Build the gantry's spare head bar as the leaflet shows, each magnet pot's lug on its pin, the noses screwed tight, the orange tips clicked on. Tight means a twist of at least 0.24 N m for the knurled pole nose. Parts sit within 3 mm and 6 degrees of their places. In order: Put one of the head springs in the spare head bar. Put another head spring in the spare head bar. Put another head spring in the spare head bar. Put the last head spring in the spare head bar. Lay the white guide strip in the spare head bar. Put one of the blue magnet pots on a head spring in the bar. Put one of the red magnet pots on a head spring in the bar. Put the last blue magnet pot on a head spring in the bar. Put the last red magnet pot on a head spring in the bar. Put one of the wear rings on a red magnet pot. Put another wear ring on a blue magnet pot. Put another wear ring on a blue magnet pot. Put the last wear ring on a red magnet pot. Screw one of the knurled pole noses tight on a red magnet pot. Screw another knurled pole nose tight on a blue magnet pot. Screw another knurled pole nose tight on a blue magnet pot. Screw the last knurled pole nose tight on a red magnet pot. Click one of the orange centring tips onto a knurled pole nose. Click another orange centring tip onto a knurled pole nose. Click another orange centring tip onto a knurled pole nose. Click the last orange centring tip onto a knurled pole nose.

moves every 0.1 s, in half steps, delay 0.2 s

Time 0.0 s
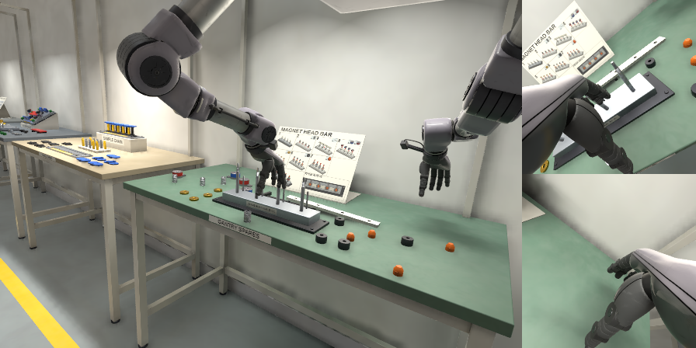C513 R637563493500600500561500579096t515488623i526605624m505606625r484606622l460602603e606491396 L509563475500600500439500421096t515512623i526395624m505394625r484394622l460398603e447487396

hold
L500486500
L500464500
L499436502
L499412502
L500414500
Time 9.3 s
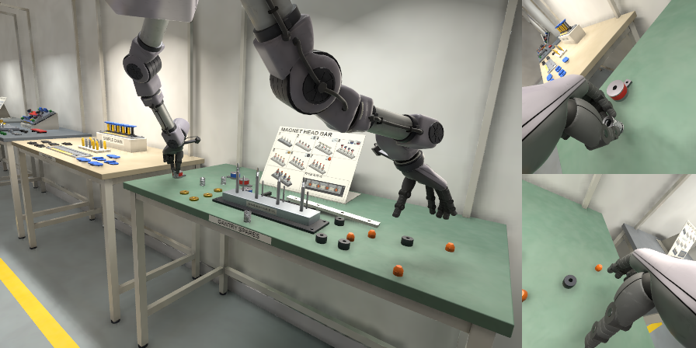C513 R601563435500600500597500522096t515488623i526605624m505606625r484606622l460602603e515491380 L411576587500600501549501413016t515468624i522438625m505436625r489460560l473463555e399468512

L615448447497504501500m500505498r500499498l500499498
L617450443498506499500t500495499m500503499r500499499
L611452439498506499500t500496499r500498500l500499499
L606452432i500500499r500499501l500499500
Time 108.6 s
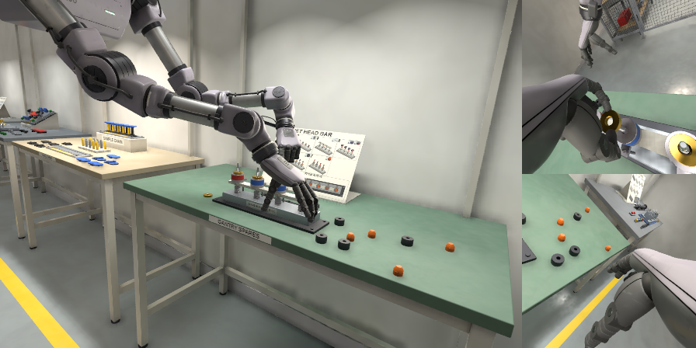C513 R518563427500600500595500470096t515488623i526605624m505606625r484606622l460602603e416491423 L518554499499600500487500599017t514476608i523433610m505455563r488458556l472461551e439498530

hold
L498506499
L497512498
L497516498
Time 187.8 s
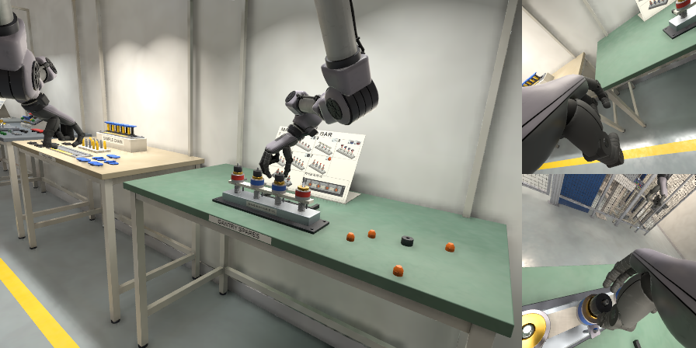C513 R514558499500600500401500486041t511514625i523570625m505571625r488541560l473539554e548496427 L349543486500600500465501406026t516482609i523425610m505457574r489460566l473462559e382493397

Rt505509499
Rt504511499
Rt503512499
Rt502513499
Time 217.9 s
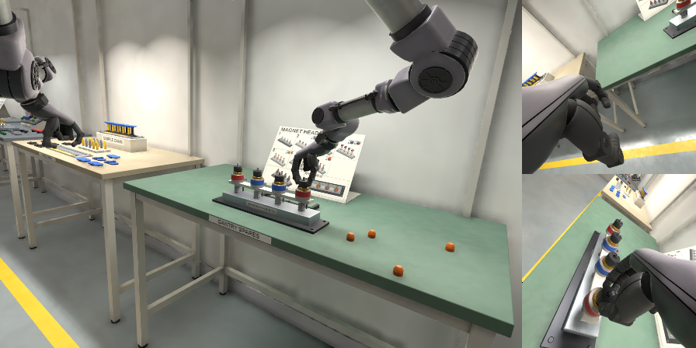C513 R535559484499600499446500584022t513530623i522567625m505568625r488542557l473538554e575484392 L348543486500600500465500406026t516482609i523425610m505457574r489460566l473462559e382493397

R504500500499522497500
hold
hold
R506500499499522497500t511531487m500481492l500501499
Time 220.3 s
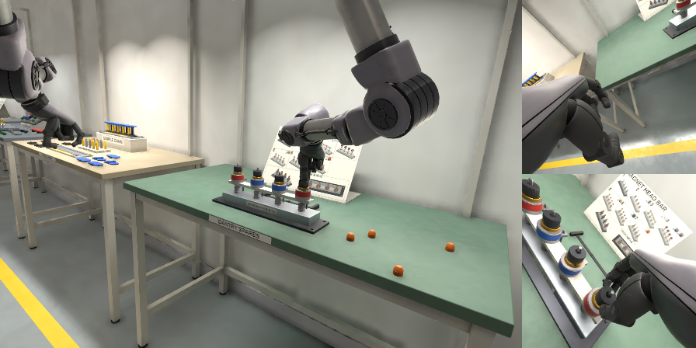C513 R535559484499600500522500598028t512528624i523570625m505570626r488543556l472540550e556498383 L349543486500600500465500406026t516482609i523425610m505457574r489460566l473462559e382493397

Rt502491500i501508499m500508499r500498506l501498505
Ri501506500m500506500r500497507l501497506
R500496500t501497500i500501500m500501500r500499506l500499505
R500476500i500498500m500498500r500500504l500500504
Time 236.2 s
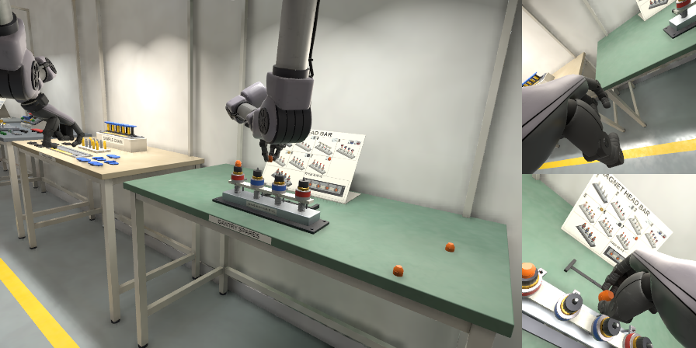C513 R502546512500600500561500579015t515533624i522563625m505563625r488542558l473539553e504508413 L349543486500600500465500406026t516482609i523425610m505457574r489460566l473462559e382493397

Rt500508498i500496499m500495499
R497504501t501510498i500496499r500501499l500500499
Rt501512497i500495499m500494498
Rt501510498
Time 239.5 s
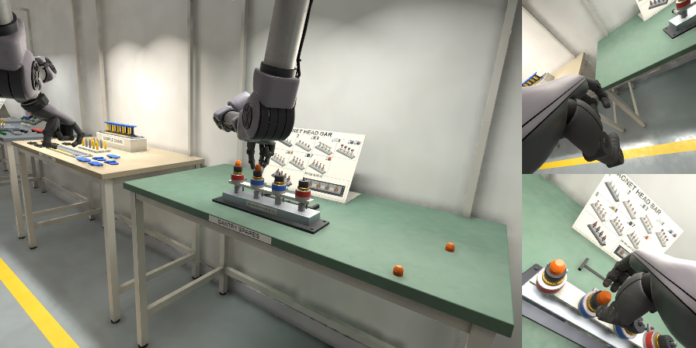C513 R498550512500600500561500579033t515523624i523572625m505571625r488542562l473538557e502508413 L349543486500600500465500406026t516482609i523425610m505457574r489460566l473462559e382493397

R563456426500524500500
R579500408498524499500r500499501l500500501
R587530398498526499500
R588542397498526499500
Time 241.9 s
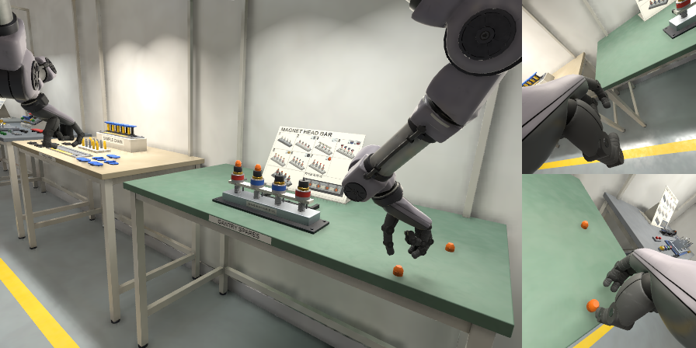C513 R584579412500600500600500500036t515521624i523573625m505572625r489540566l473537559e569476353 L349543486500600500465500406026t516482609i523425610m505457574r489460566l473462559e382493397

R498504499
R497526501
R496550500t500501500i500499500m500499500
R496556500t500505500i500496500m500495500
R498544499t500508500i499493500m500492500
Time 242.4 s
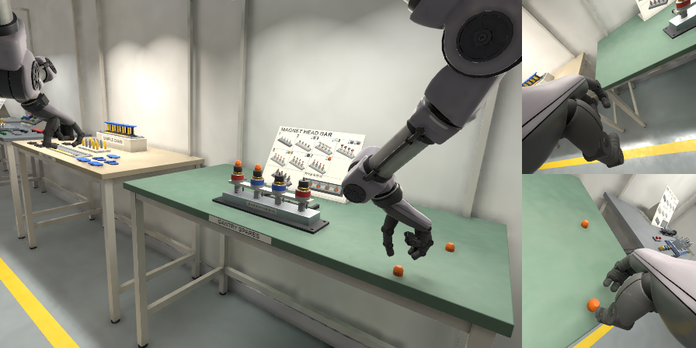C513 R583582412500600500600500500036t515521624i523573625m505572625r489540566l473537559e565480353 L349543486500600500465500406026t516482609i523425610m505457574r489460566l473462559e382493397

R500524500t500509500i499491500m500495500
Rt500503500i500496500m500495500
Rt500503500i500496500m500497500
R502500501t501505499m500497499
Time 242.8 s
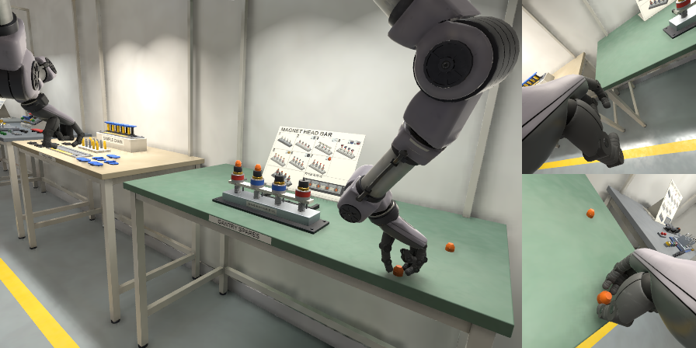C513 R583590412500600500600500500020t515530624i522565625m505565625r489540566l473537559e561484354 L349543486500600500465500406026t516482609i523425610m505457574r489460566l473462559e382493397

R502496501t502519494i499490497m500491496r500501498l500500498
R498476503t503527489i499486495m500488494r500500497
R491452511t502522492i499487496m500489496r500500497l500500497
R471434539500498500500t502520493r500500497
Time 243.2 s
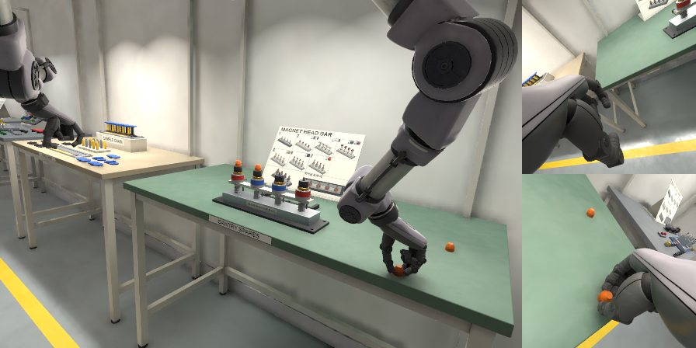C513 R583589412500600500600500500014t515533623i522563625m505562624r489540565l473537558e562483354 L349543486500600500465500406026t516482609i523425610m505457574r489460566l473462559e382493397

R447426571r500500497l500500498
R429432595499496502500t502518494i499490497m500491497r500500497l500500498
R421442604499496502500t502514496i499493498m500494498r500500497l500500498
R419450605500496500500t501510497i500494498m500495498r500501497l500501498
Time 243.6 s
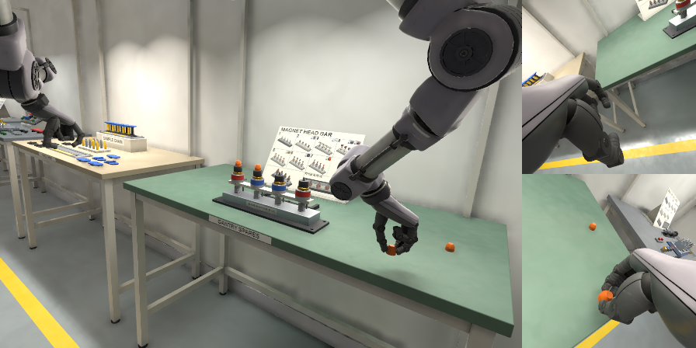C513 R575575422500600500600500501014t515533624i522562625m505561625r489540561l473537556e565483357 L349543486500600500465500406026t516482609i523425610m505457574r489460566l473462559e382493397

R416452608500496500500t501507498i500496498m500497498l500501498
R417454606500494500500t500504499i500497499m500498499r500501498l500501498
R418452609t500503499r500501499
R417454606500496500500t501507498i500495499m500496499r500501499l500501499
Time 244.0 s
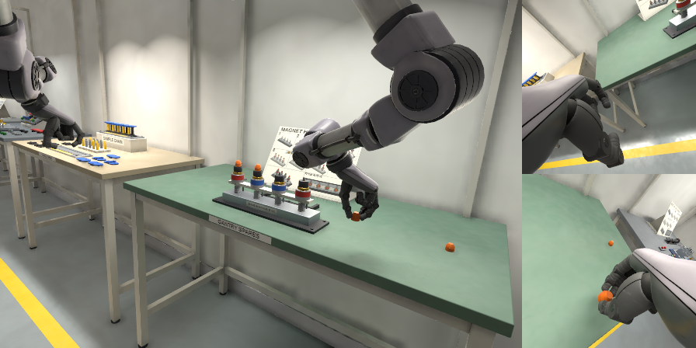C513 R559565444500600500600500505015t515532624i522563625m505562625r488541557l473538553e553497368 L349543486500600500465500406026t516482609i523425610m505457574r489460566l473462559e382493397

R418452609500496500500t501510497i500494498m500495498
R418452609500494500500t501511497l500501499
R418452609l500501499
R419456605500496500500r500501499
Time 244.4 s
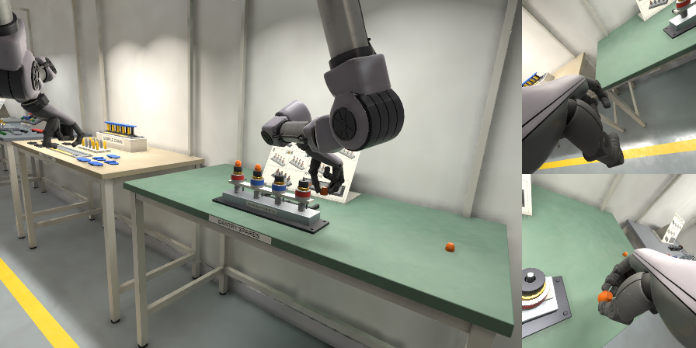C513 R542555466500600500600500508015t515532624i522562625m505561625r488542556l472539552e534508387 L349543486500600501465500406026t516482609i523425610m505457574r489460566l473462559e382493397

R419458605500496500500t501512496i500494498m500495498
R422472602502496501500
R431490592502496501500
R453514560t502513496i499493498
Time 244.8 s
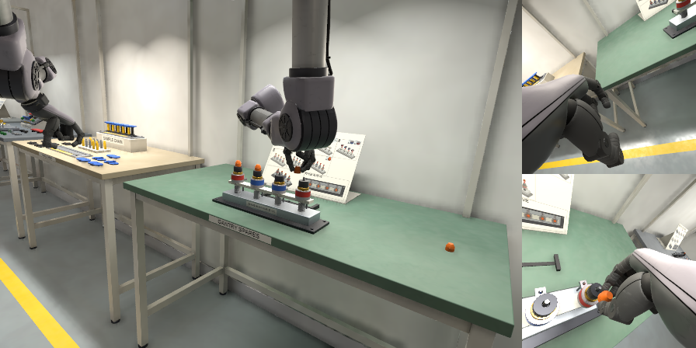C513 R525546488500600499599500511015t515532624i522562625m505561625r488543555l472540551e514510408 L349543486500600501465500406026t516482609i523425610m505457574r489460566l473462559e382493397

R477528530501498498500t502514496m500494497
R492524509
hold
R500500500t501513496
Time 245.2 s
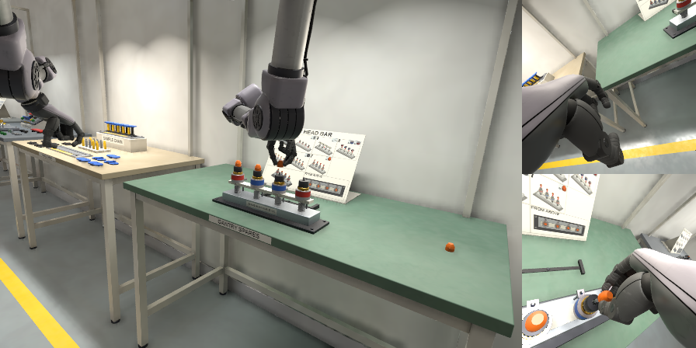C513 R516549499501600499599500513014t515532623i522562625m505561624r488543555l472540551e507508416 L349543486500600500465500406026t516482609i523425610m505457574r489460566l473462559e382493397

Rm500494498
hold
hold
R503506499
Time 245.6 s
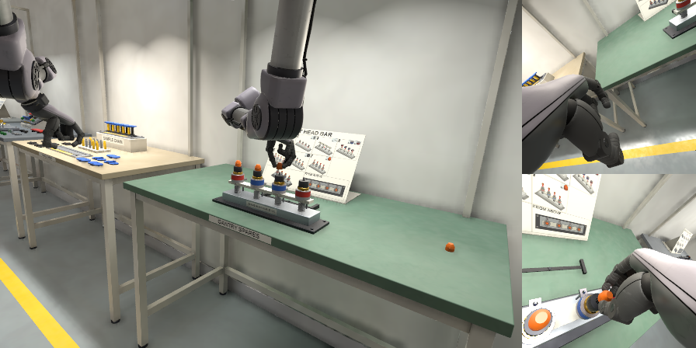C513 R516549499500600500599500513014t515533624i522562625m505562624r488543555l472540551e507508416 L349543486500600500465500406026t516482609i523425610m505457574r489460566l473462559e382493397

R504512500t502516495i499491497m500492497r500500501
R503516499t503526489i499485495m500487494l500500501
R500514500t504531486i499483494m500485493
R500510500t504532485i499482493m500484492
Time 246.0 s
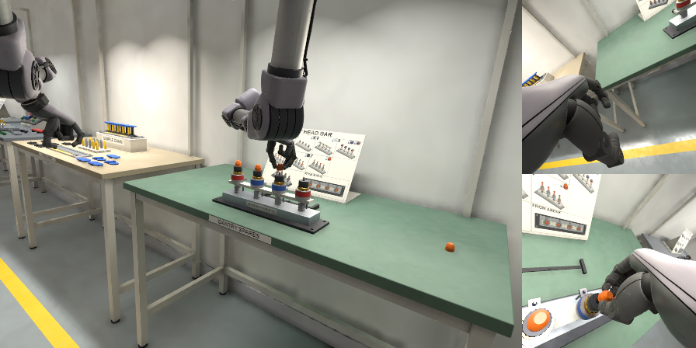C513 R517551499500600500599500513014t515533623i522562625m505562625r488543556l472540551e508508416 L349543486500600500465500406026t516482609i523425610m505457574r489460566l473462559e382493397

R500508500l500500499
R498510499499500502500t504531486
R498514499r500500499
R498516499
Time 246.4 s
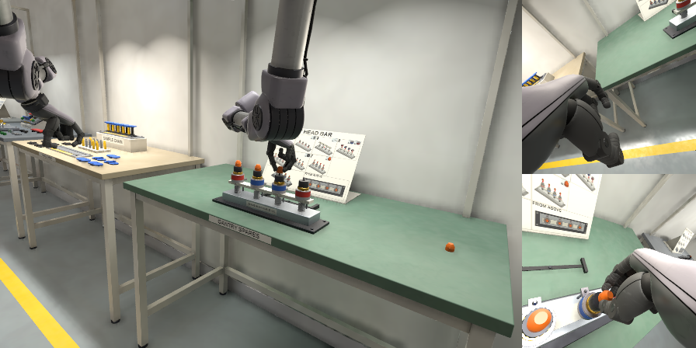C513 R517553499500600500599500513013t515534623i522562625m505561624r488543556l472540551e507508416 L349543486500600500465500406026t516482609i523425610m505457574r489460566l473462559e382493397

R498516499
R499516497
R498516496
hold
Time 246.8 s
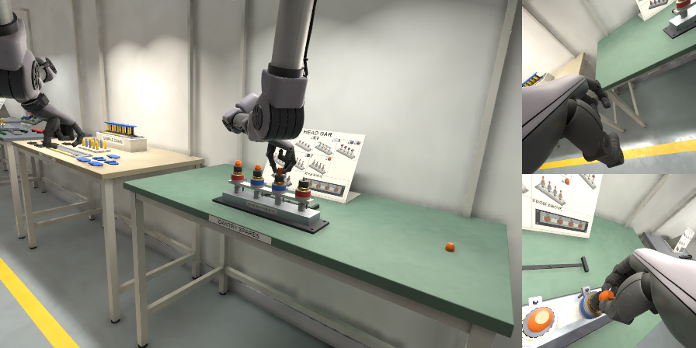C513 R517554499500600500599500513012t514533623i522561624m505561624r488543555l472540551e508508416 L349543486500600500465500406026t516482609i523425610m505457574r489460566l473462559e382493397

hold
hold
R498502499
R498496499t503524490i499487496m500488495
Rt501509498i500496499m500496499
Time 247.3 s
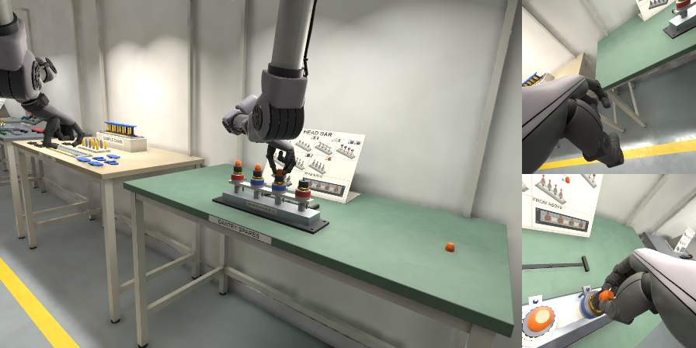C513 R517555499500600500599500513012t514533623i522561624m505561624r488543555l472540551e507508416 L349543486500600500465500406026t516482609i523425610m505457574r489460566l473462559e382493397

R498500499t500499500i500499500m500500499
Ri500500499m500500499
Rt500500499i500500499m500500499
Rt500500499m500501500
Rt500497500i500502500m500502500
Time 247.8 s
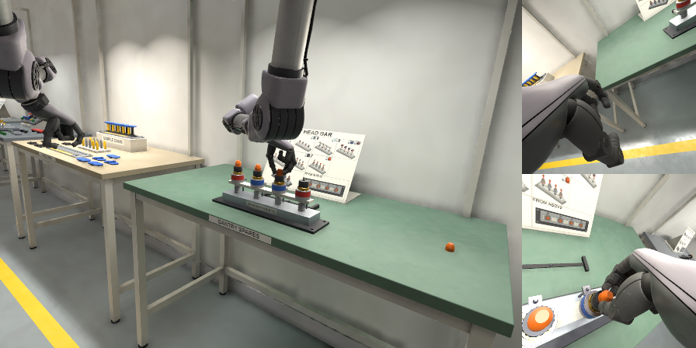C513 R516555499500600500599500513017t514531624i522563625m505563624r488543555l472540551e507508416 L349543486500600500465500406026t516482609i523425610m505457574r489460566l473462559e382493397

Rt500492500i501507500m500507500r500499503l500499502
R498494499t500492501i501508501m500508501r500497506l500499504
R500472500m500506501r500498507l500499505
R509452496r500498506l500499505
R548446480t501498500i500501500r500499505l500499504
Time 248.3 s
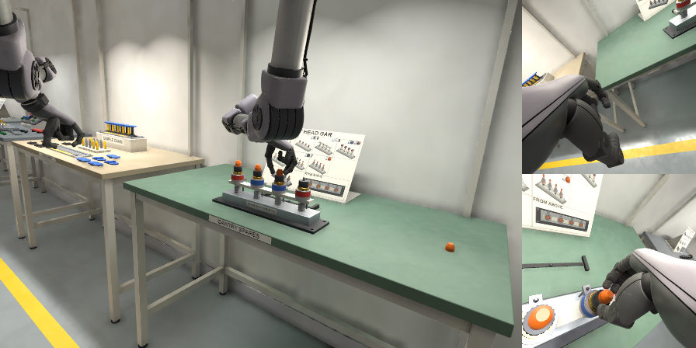C513 R516554499500600500599500513032t514524624i523571625m505571625r488541560l473539553e507508416 L349543486500600500465500406026t516482609i523425610m505457574r489460566l473462559e382493397

R588462460l500499503
R619492449l500499502
R626522444
R627538443
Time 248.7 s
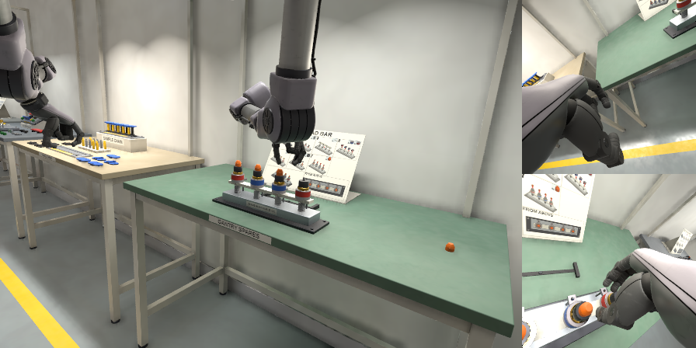C513 R528545494500600500599500513035t515522624i523572626m505572625r489540566l473538558e523509410 L349543486500600500465500406026t516482609i523425610m505457574r489460566l473462559e382493397

R630540442
R629540444
R630542442
R627542443
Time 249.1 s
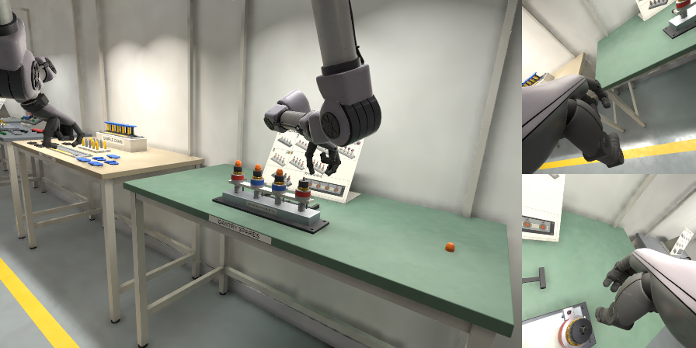C513 R554552482500600500599500513035t515522624i523572625m505572625r489540566l473537559e553501398 L349543486500600500465500406026t516482609i523425610m505457574r489460566l473462559e382493397

R630542442
R630540442
R626540444
R629542444
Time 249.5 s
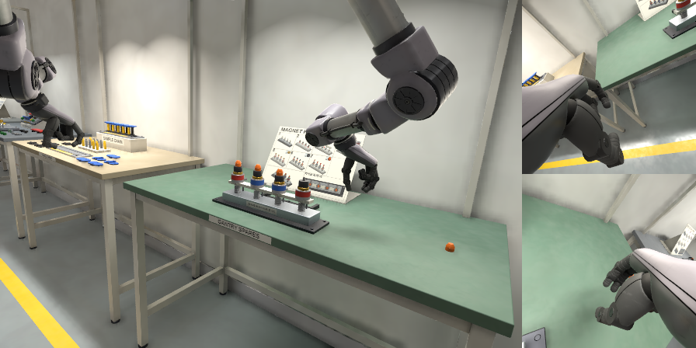C513 R581561471500600500599500513035t515522624i523572625m505572625r489540566l473537559e576484391 L349543486500600500465500406026t516482609i523425610m505457574r489460566l473462559e382493397

R627540443
R626540444
R625540443
R621538446
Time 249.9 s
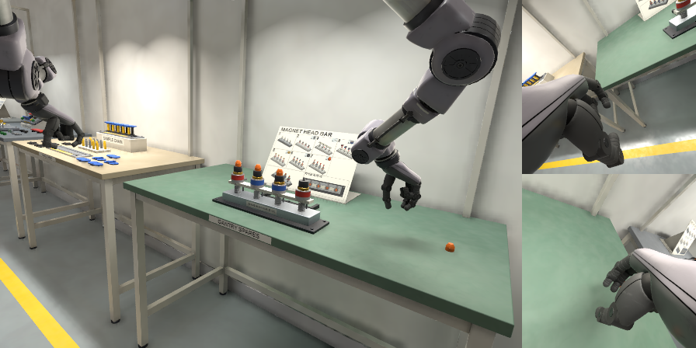C513 R607570459499600499599501513035t515522624i523572625m505572625r489540566l473537559e585472389 L349543486500600500465500406026t516482609i523425610m505457574r489460566l473462559e382493397

R605534452
R579526464
R547518477
R521508489
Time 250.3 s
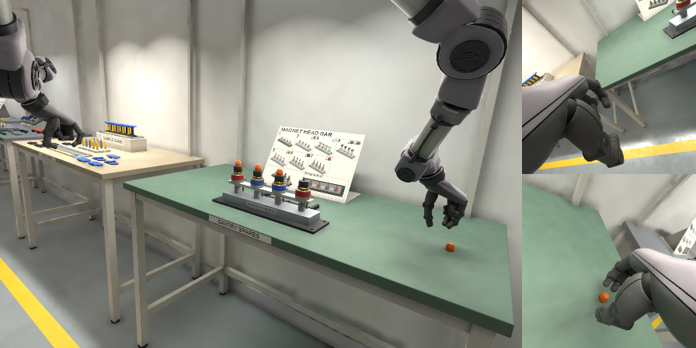C513 R631577449499600500599501513035t515522624i523572625m505572625r489540566l473537559e584474389 L349543486500600500465500406026t516482609i523425610m505457574r489460566l473462559e382493397

hold
R500500500
hold
R500504500
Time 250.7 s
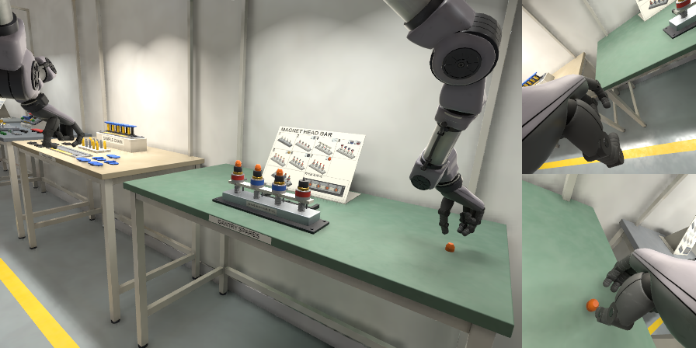C513 R635578447500600500599501513035t515522624i523572625m505572625r489540566l473537559e583475389 L349543486500600500465500406026t516482609i523425610m505457574r489460566l473462559e382493397

R497518501
R497534501
R496544500
R497546501501500498500t500501501i500497500m500498500
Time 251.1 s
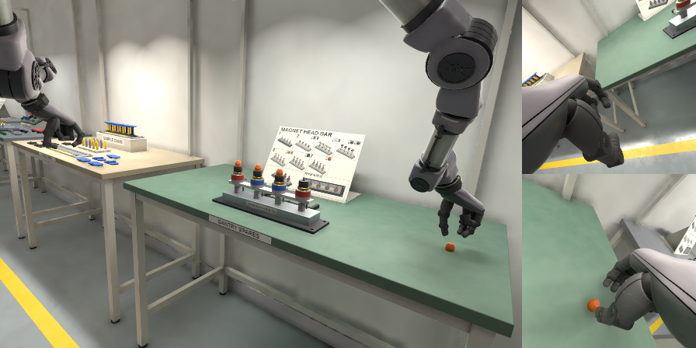C513 R635582447499600500599501513035t515522624i523572625m505572625r489540566l473537559e580479390 L349543486500600500465500406026t516482609i523425610m505457574r489460566l473462559e382493397

R499536502t500504501i499495500m500495500
R500526500t500508500i499495500
Rt500505500i499494500m500495500
Rt500505500i499494500m500495500
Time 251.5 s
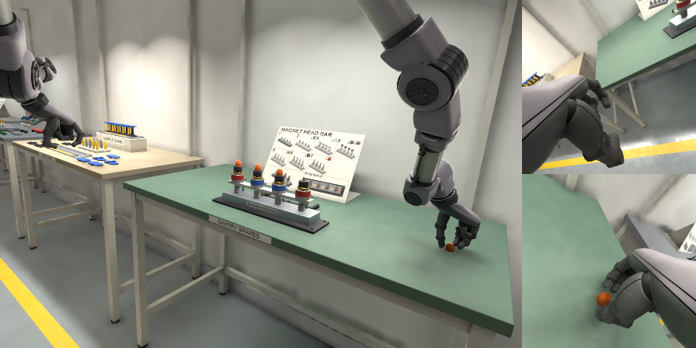C513 R635589447500600500599500513028t515525625i522568626m505568625r489540566l473537559e572487395 L349543486500600500465500406026t516482609i523425610m505457574r489460566l473462559e382493397

Rt500502500i500498500m500498500
R500500500t500510497i500495498m500496498r500501499
Rt500501500i500499500m500498500r500501500
R497484501t500503499i500497499
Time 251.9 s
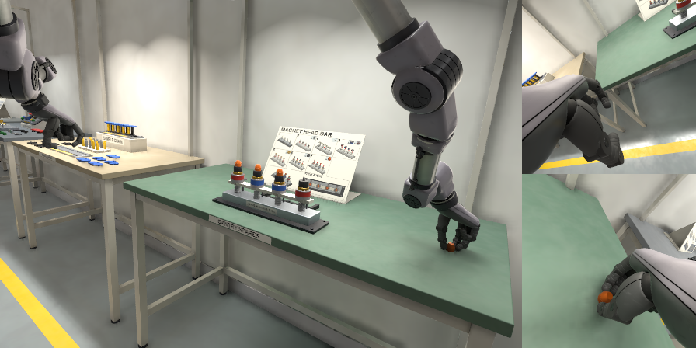C513 R635590447500600500599500513018t515531624i522563625m505564625r489540566l473537559e572488395 L349543486500600500465500406026t516482609i523425610m505457574r489460566l473462559e382493397

R493460503t501511497i499493498m500494498r500500498l500501498
R470438514t502521493i499489497m500491496r500500497l500500497
R434426527t502519493i499490497
R399430538t502517494r500500497l500500498
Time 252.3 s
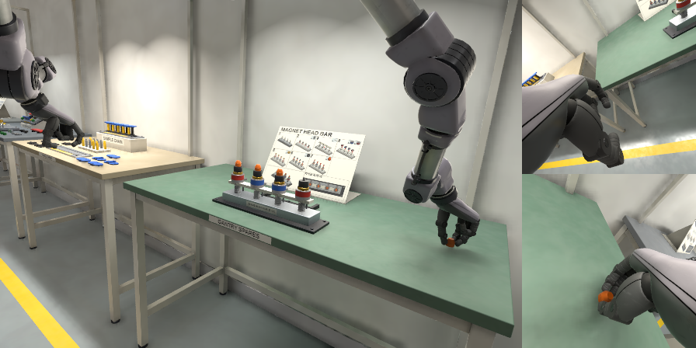C513 R632583448501600500599499513015t515532624i522562625m505562625r489541564l473538557e579480390 L349543486500600500465500406026t516482609i523425610m505457574r489460566l473462559e382493397

R381438544t502514495i499491497m500493497r500500497l500500498
R374448547t501512497i499492498m500494498l500500498
R375452550t501511497r500501497l500500498
R372450550t501510497i499493498m500495498l500501498
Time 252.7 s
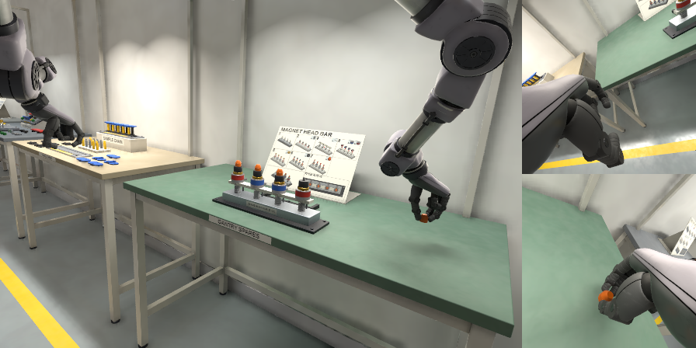C513 R610570456501600500599499513014t515533624i522562625m505562625r489541560l473538555e586471388 L349543486500600500465500406026t516482609i523425610m505457574r489460566l473462559e382493397

R375452550t501509497i500495498m500496498r500501497l500501498
R373452549t501507499i500496499m500498499l500501498
R375454550t501506499r500501498
R371452552t501508498m500497499l500501499
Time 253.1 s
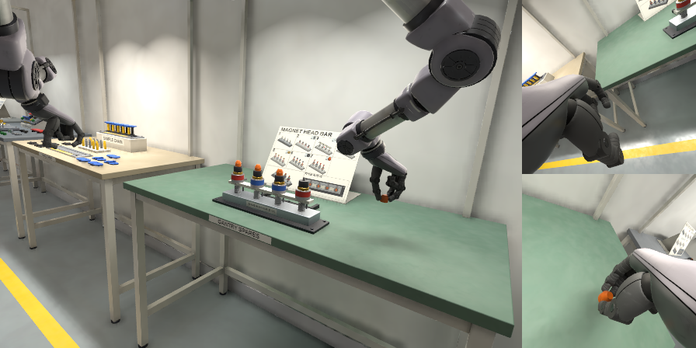C513 R585560466501600500599499513015t515532624i522562625m505562625r488542557l473539552e580479389 L349543486500600500465500406026t516482609i523425610m505457574r489460566l473462559e382493397

R371454552t501507498m500497499l500501499
R372454550t501505499i500497499m500498500l500501500
R372456550t501503499m500499500r500500501l500500501
R375466550r500499502l500500502
